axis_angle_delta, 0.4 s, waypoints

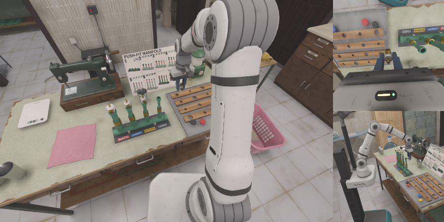R 581 83 278, 0 0 -100, -37 93 0, 23. Camera -1 151 805, 62 1 -78, 1 -100 0

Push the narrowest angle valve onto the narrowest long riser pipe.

position: -2.5 9.2 2.2; rotation: -0.06 0.72 -0.69 0.1; gripper: 1.3
